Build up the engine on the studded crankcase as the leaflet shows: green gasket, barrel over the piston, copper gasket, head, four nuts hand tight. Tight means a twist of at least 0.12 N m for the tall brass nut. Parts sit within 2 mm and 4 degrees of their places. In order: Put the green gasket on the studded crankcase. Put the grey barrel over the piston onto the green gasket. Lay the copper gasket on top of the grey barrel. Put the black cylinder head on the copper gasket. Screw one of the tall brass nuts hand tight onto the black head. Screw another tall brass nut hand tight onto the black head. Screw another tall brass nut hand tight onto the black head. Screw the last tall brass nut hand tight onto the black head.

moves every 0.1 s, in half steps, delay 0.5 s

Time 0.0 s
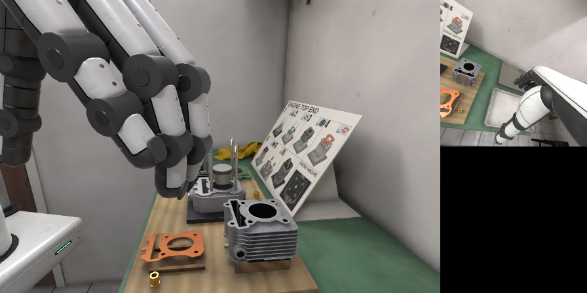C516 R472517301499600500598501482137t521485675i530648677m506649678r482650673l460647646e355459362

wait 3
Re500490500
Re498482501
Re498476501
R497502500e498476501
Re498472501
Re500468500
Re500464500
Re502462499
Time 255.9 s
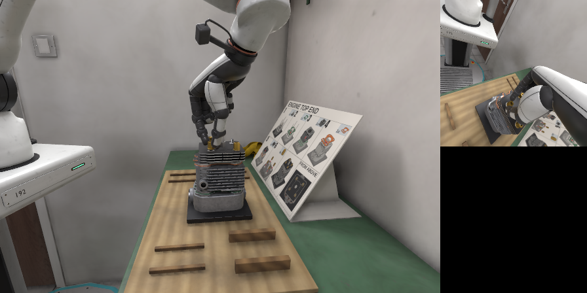C516 R492537388502600501432501573007t522546676i523585677m509563589r486559580l469559572e419437377

R498498501497412500500m500500503r500500503l501500502
R497496500496444501500m500500503r500500503l501500502
R497496500497480500500m500500503l501500502
Rm500500503l500500502
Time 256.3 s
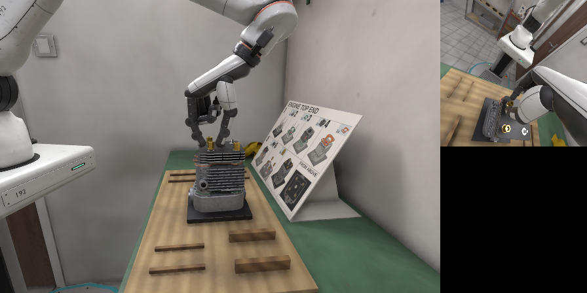C516 R493537388501600501400501509009t521545677i522588678m509562599r486557588l469556579e426442385

hold
Rt500504500i500497500
Rt500506500i500495500
R496498498499504498500t500502500i500497500
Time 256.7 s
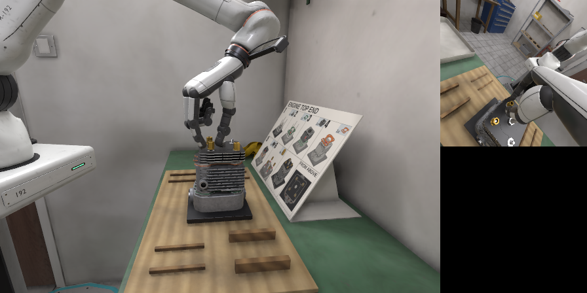C516 R493537388500600500409500459009t521545677i522588678m509562603r486557593l470556583e423440393

R496498498500510500500t500509498i501492498m500500498r500500498l501500499
R497498497500520500500t501516495i502485495m500499495r500500496l501500496
R499498498500550500500t502519494i503484494r500500496
R497498500500580500500t502512496i502491497m500500495r500500496l501501496
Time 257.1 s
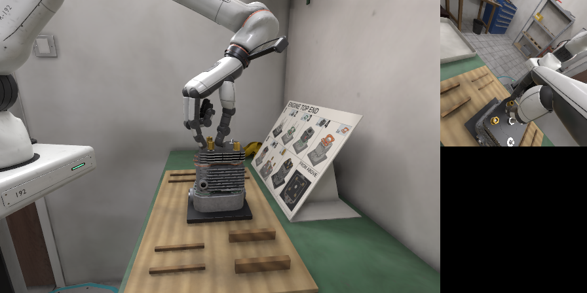C516 R493537388500600500409500458006t521547677i522586678m509562606r486557594l469556584e423440393

R497498497503594500500t502510497i501493498m500500495r500500496l501501496
R496498498503598500500r500500496
R497498500503600500500m500500496r500501496l500501497
R497498500504598499500i501493498m500500496r500501496l500501497
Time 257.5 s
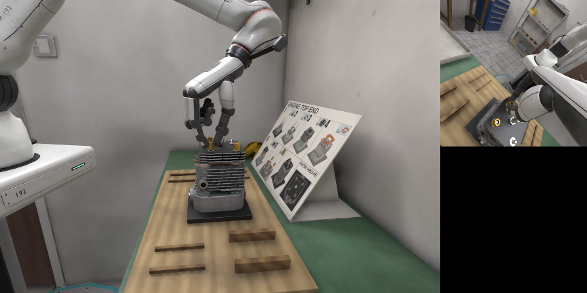C516 R493537388501600499404501470000t521551677i523581677m509562603r486557591l470556582e424440392

R497498497503600497500t502509497i501495498m500500496r499501496l500501497
R499498498503600497500t502508498m500500496r499501496l500501497
R499498498503600497500t502507498i500496498m500500496
R497496497503600497500t502508498i500494498m500501497r500502498l500501498
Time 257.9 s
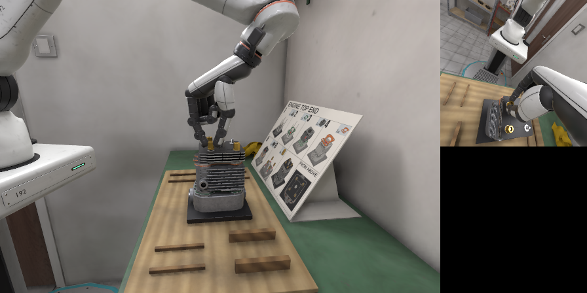C516 R492537388500600498412501548000t521551677i523581677m509562597r487557586l470557577e425442382

R499496498503598497500t502512497i501489497m500502498
R499496498500592497500t503515496i502487496r500502499
R496496498500556497500t503515495m500501499r499502499
R496498498499520496500t502513496i502488496
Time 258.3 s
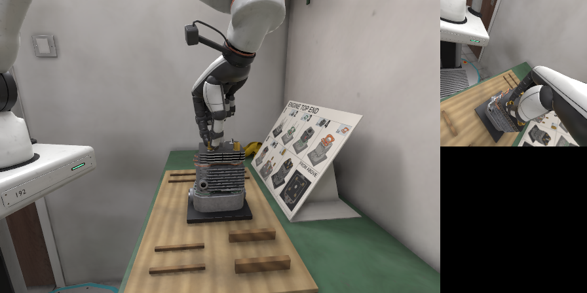C516 R493537388500600499469501595000t521551676i523582677m509562592r486558581l469559573e414433376

R499498498t503510497i502490497
R499496498500500497500t502508498i501492498r500501499
hold
Rt502507498i501493498
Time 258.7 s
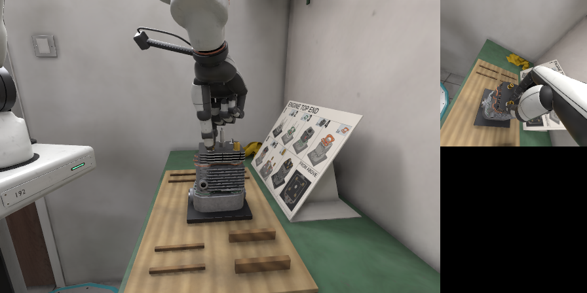C516 R492537388499600500529501596000t521552676i523582678m509564590r486560580l469559572e400424376

R499498498500498500500t501505499i500495499
R497498500500486500500t500502500i500498500
R497498500500470500500t500499500i500501500
R498500501500442500500
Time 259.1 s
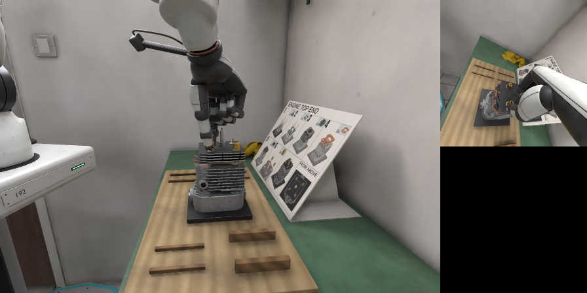C516 R493537388500600500531500595000t521552676i523582678m509564589r486561580l469559572e399424376

R498500501498416501500t500498499i500502499
R497500500498406501500t500498500i500502500
R497500500500404503500t499496500i499504500
R497500500500404503500
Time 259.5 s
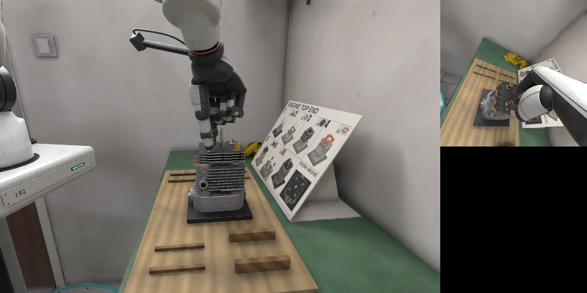C516 R493537388501600500523500597002t521551677i522583679m509564589r486561579l469559572e400424376

R497502500497404503500i500502500m500498504r500498503l501498503
R497502500497402503500m500497506r500499505l500498505
R497502500497402503500m500498511r500495507l501497508
R499500498497402503500i499500500m499501507r500498508l501498507
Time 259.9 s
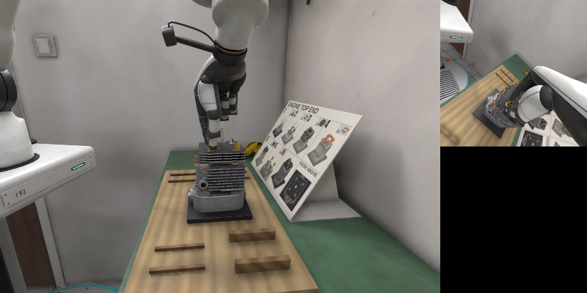C516 R493537388502600500463501593006t522548677i523585678m509564589r486561579l469559572e412432376

R497498500498404501500m499500505r500500506l500500504
R497500500497406500500m500500503r500501505l500500502
R497500500497412500500m500500503r500500503l500500503
R497498500496446501500m500500503r500500503l501500502
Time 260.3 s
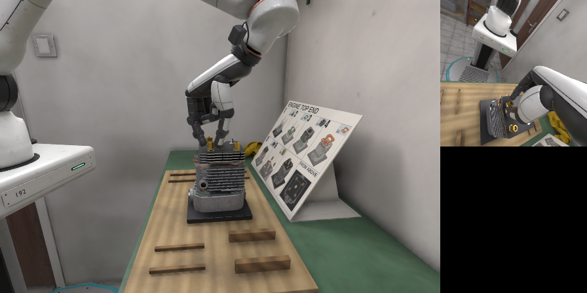C516 R492537388501600500407501536008t521545677i523588678m510561596r486559585l469557577e426442383

R497496500497482500500m500500503r500500502l501500502
Rm500500503l501499501
hold
hold
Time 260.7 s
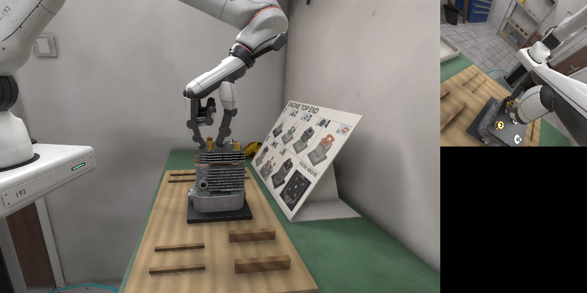C516 R493537388500600501406501466009t521545677i522589678m509561602r486558592l469556582e424441392

hold
hold
R497498497
hold
hold
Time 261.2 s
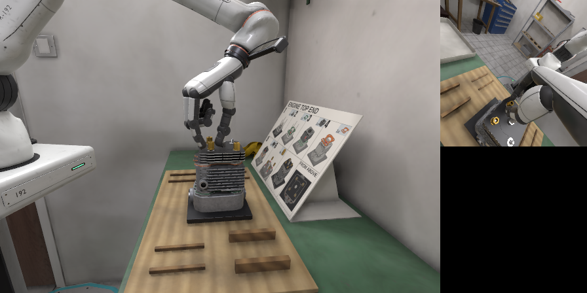C516 R493537388500600500409500459009t521545677i522588678m509562605r486557594l470555584e423440393

R496500498
hold
Rt500505500i500494500
hold
R499498498500504500500t500501500i500498500
R499498498500512500500t501507498i501493498m500500499r500500499l500501499
R496498498500534500500t500503500i500499500m499500500r500499500l500501500
R496498498500568500500t500503500
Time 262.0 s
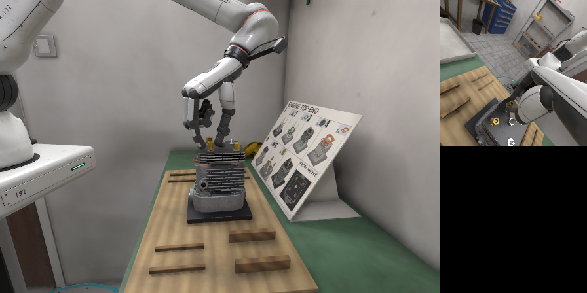C516 R492537388500600500409500459009t521545677i522588678m509562605r486557594l470555584e423440393

R497498497500590500500t501505499i501497499
R497500497502596499500t502511496i502490496m500500496r500500496l500500497
R496500498503600500500t502510497i501491497l501501496
R496498498504600499500t502507498i501495498m501500495r500500496
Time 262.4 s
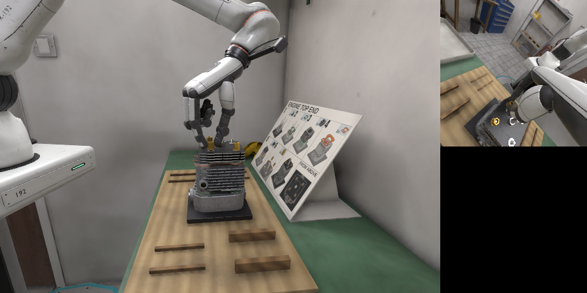C516 R492537388500600500407500462003t521549677i522583678m509562605r486557594l470555584e424440393

R497498497504598499500t502509497i501494498m501500495r500500496l501501496
R497496497504598499500t502510497i501493498r500500496
R497496497502600499500t502511497i501491498m500500496r500501496l500501497
R497496497502600499500t503513496i502488496m500500496r500501496l500501497
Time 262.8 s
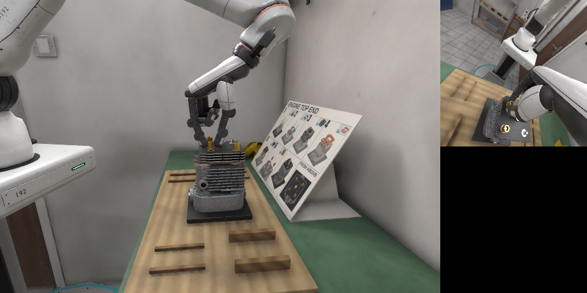C516 R492537388501600498402501521000t520550677i523581678m508562604r486557593l470556584e426442386

R497496497502602496500t503512497m500500496r500501496l500501497
R497496497502598496500t502510497i501491496m500500496r499501496l500501497
R496496495502578496500t502508497i501492497m500500496l500501497
R497496497500538497500t502508498m500501496r499502498
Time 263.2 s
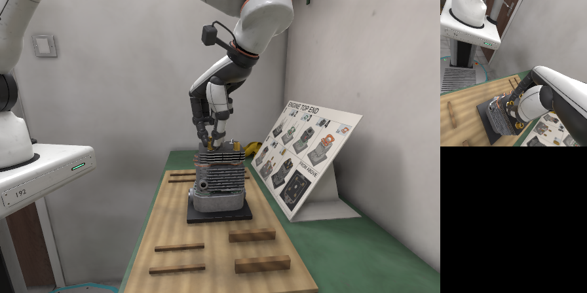C516 R492537388500600499443501582000t520550676i523581677m509562598r486557587l470557578e420437377

Rt503510497i502488496
Rt503514496i502484495m500501498r500502499
Rr500502499
R497496497500492497500t501507498i501492498r500501499
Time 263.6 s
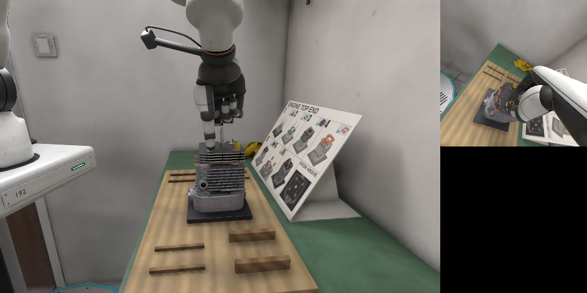C516 R493537388499600499514501599000t520551676i523581678m510562593r486558582l469559575e404426375

R497498497499480498500t500499500i501500500m500500501r500499500
R497498500500456500500i501501500
R497498500500428500500t499498500i500501499
R499500498500410500500t500498500i500502499
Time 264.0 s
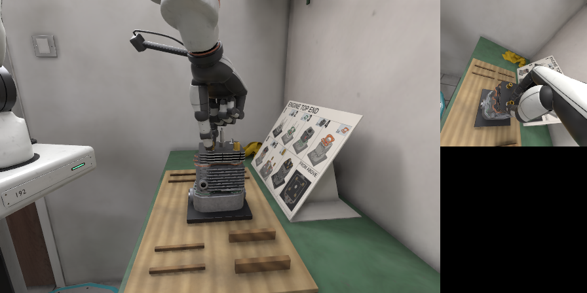C516 R493537388500600500531500595000t521552676i523582678m510563589r486560580l469559573e399424376

R497500500498402501500t499497500i499502500
R497500500497400503500i500502500
R497500500498402504500t500498500m500499501r500500501l500500501
R497502500498404504500i499501500m500500503r500499503l500499502
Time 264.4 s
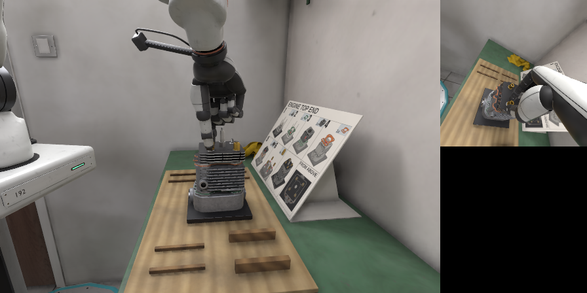C516 R492537388501600500514500599002t521550676i523583678m510564590r486559580l469559573e403426375

R497502500498402501500t501498500i499501500m499498510r500498509l501497508
R497500500498402501500i499501500m499500507r500499507l501498505
R497500500497402503500m499500504r500499504l502496505
R499500498496402501500m500500503r500500503l501498504
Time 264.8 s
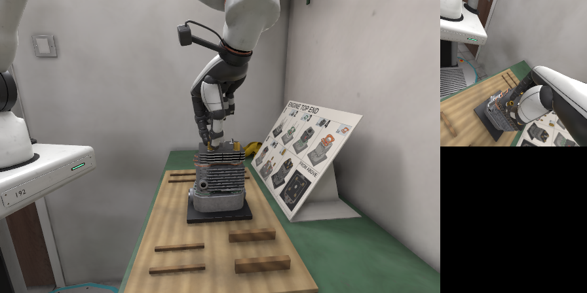C516 R492537388502600500439501579007t520547676i523586678m510564590r486559580l469559573e421438378

R497500500497402500500m500500503l500499505
R497498500497428500500m500500503r500500503l500501504
R498496501497464500500m500500503r500500503
Rm500500503r500500503
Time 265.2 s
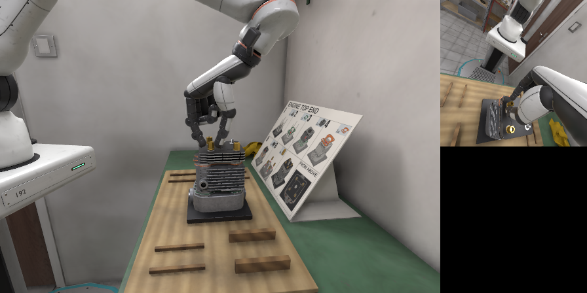C516 R492537388501600501404501527008t521545676i522588678m509562598r486557588l469557579e426442384

Rm500500503
Rm500500503
Rt500503500i500496500
R497498497500502500500
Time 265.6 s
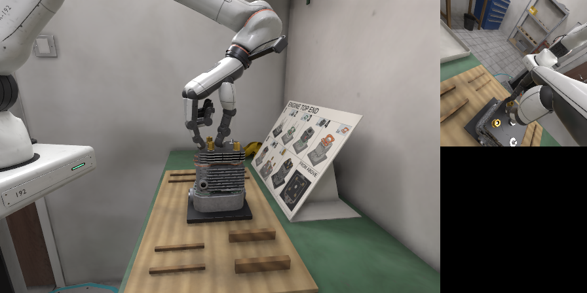C516 R492537388501600501407501462009t521545676i522588678m509562600r486557591l470555584e423440392

R497498497500506500500i500496500
R497498497500512500500t500503500i500497500
R497498500500534500500
R497500500500566500500t500501500
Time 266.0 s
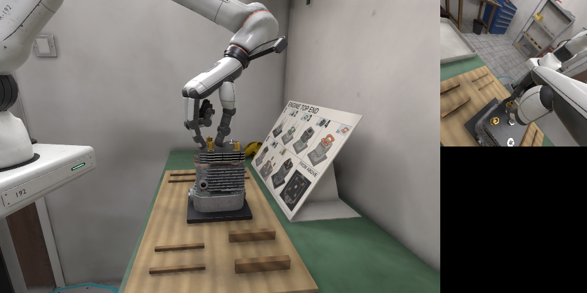C516 R492537388500600500409500458009t521545676i522588678m509562604r486557594l470556585e423440393

R497500497500590500500t501509497i502490497m500500497r500500497l500500498
R497500497502598499500t502517494i503483493m500499495r500500496l501500496
R496498498503600500500t503519494i503482493r500500496
R497498497504598499500t503519494i503482493m500500495r500500496l501501496
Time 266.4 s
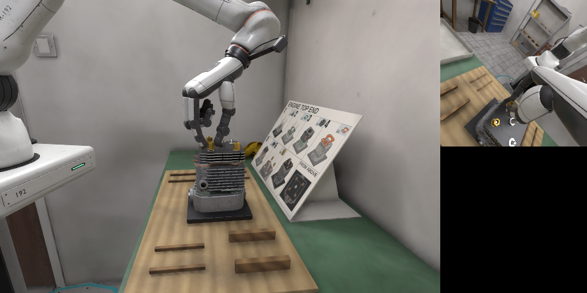C516 R492537388500600500406500466003t521548676i522583678m509562605r486557594l470556585e423440393

R497498497504598499500t504523492i504479492m500500495r500500496l501501496
R497496497503598497500i504479491r500500496
R497496497502598499500t503524491i503478491m500500496r499501496l500501497
R497496497503602497500t503522492m500500496r499501496l500501497
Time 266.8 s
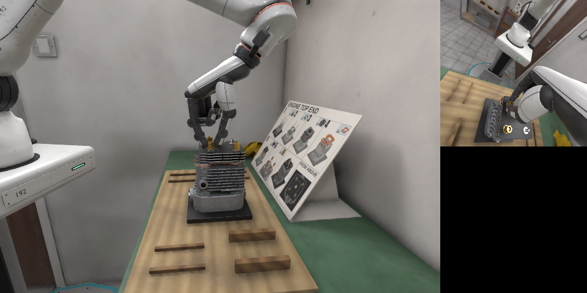C516 R492537388501600498405501532000t521550676i523580677m509561602r486557591l470556582e426442386

R497496497502598496500i504479492m500500496r499501496l500501497
R497496497502598496500t503521493m500500496r500501497l500501497
R496496495500578497500i504480492m500501497
R496496495500538497500t503519494i503480493r500502498l500501498
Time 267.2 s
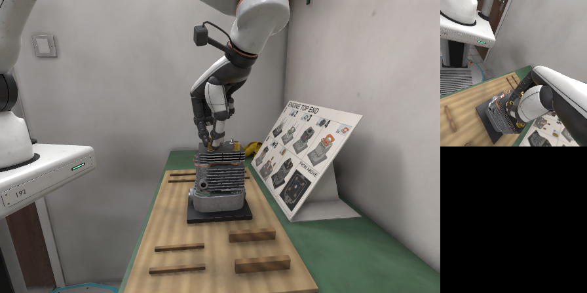C516 R493538388500600498452501587000t521551675i524580677m509561596r487557586l470557578e420437377

Rt503517494i502481493m500502498
Rt503516495i502482493r499502499
Rt503514496i502483494r499502499
R497498497499492498500t501507498i501491497r500501500
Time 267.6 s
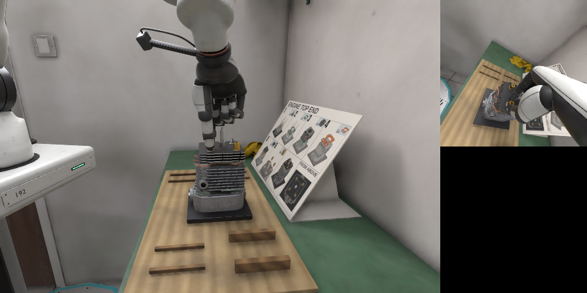C516 R493537388499600499522501597000t521551675i524581677m509562591r486558581l469558574e403426376

R497498497499480498500t499500500i501500500m500499501r501499500
R497498497500456500500t500499500i501501500
R497498500500426500500t499498500i500501500r500499500
R497500500500408500500t500498500i500501500
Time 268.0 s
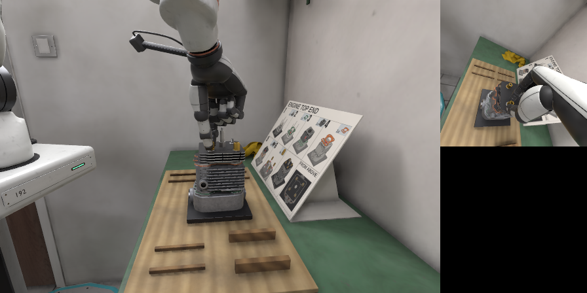C516 R493537388500600500531500595000t521551675i523581678m510564589r486560580l469559572e399424376

R497500500498404501500t500497500i500502500
R497500500498402501500i500502499
R497500500497400503500
R497502500497402503500t500499500i499502500m500499506r500499503l500499502
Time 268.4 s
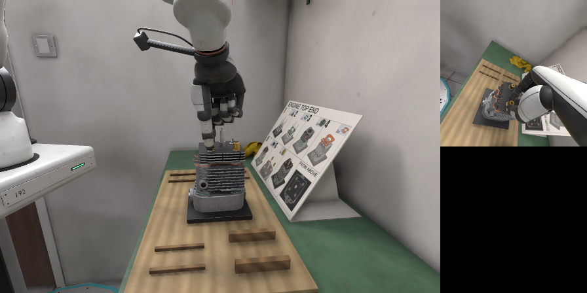C516 R492537388501600500498500600003t521550676i523584678m510563590r487559580l469559572e407428375

R499502498498402504500t500499501r500498509l501497508
R499500498497400503500t500498501i499502501m500497508l501498506
R497500500498402501500m499500509r500499505
R497498500498402501500r500500503l501498504
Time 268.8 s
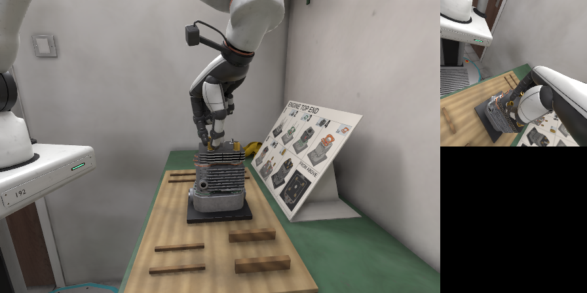C516 R492537388502600500439501579006t521547676i523585678m510563590r486559580l469559572e418435377

R499498498496404501500m499502505r500500503l501498504
R497498500497426500500m500501503
R497498500497464500500r499500503l500500502
Rr499500503l500501502
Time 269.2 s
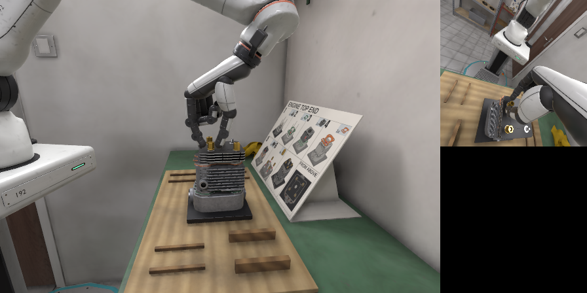C516 R492537388501600500402501518008t521546677i522588678m510560598r486557588l469556579e426442384

R499498498
hold
Rt500506500i500494500
Rt501508498i501491498m500500499r500500499l500500499
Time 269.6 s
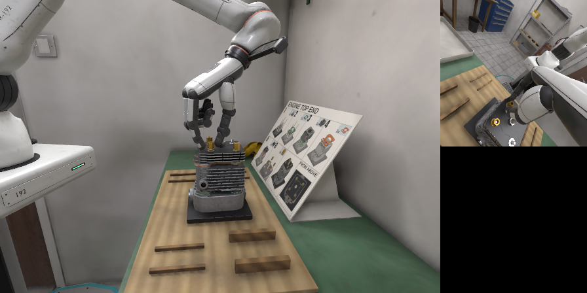C516 R492537388500600500409500459009t521545677i522589678m509562605r486557592l470555583e423440393

R497498500500504500500t500502500i500497500m500500501r501500500l501500500
R497498500500512500500t501505498i501495498m499500500r500500499
R497498497502534499500t501513496i502489496m500500496r500501496l501501497
R497498497502568499500t502522493i503480493r500500496l501500496
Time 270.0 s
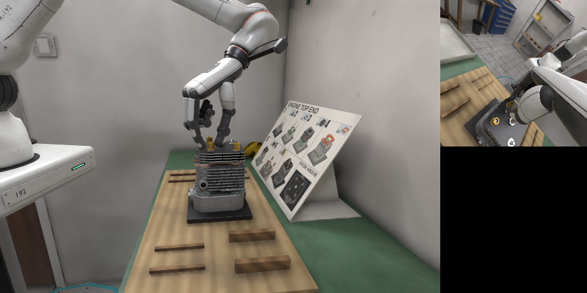C516 R492537388500600499409500459008t521546677i522588679m509562605r486557594l470555585e423440393

R497498497500590500500t503524492i504478492m500500495r500500496l501500496
R499498498502598499500t504525491m500500495r500500496l501501496
R497498500503598500500t504522492i503480492r500500496l501501496
R497498497504600499500t504519494i501483494m500500496r500501496
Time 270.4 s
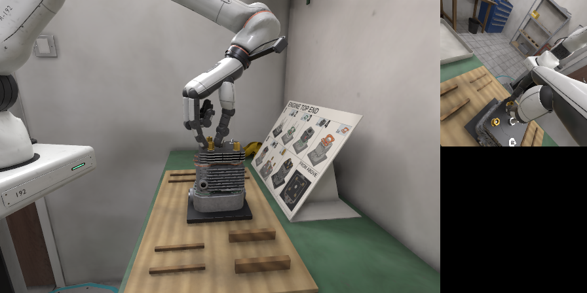C516 R492537388500600499406500466002t521549676i523581677m509562605r486557593l470555584e424440393

R497498497504598499500t504517495i501486495m500500496r500501496l500501497
R497496497503600497500t504514496i502487496m500500496r500501496l500500497
R499498498503598497500t504512496i502489496m500500496r499501496l500501497
R497498497503600497500t503510497i501491497m500500496r499501497l500501497
